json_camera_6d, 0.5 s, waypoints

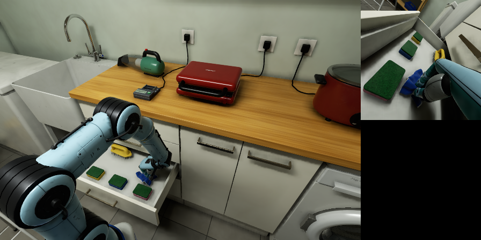R -184 331 1117, 7 71 70, -88 -28 38, 0, tips 19 47 149, 26 64 151, 5 60 150, -15 57 145, -33 60 130. Camera 1000, -2 -78 -62
{"arm": {"position": [-0.184, 0.331, 1.117], "rotation": [-0.467, 0.640, -0.610, -0.881, -0.283, 0.378], "gripper": 0.000, "thumb": [0.019, 0.047, 0.149], "index": [0.026, 0.064, 0.151], "middle": [0.005, 0.060, 0.150], "ring": [-0.015, 0.057, 0.145], "little": [-0.033, 0.060, 0.130]}}

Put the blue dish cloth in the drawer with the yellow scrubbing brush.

{"arm": {"position": [-0.154, 0.357, 1.126], "rotation": [-0.472, 0.566, -0.676, -0.881, -0.280, 0.381], "gripper": 0.000, "thumb": [0.020, 0.066, 0.142], "index": [0.024, 0.051, 0.146], "middle": [0.005, 0.055, 0.147], "ring": [-0.015, 0.057, 0.145], "little": [-0.033, 0.061, 0.130]}}
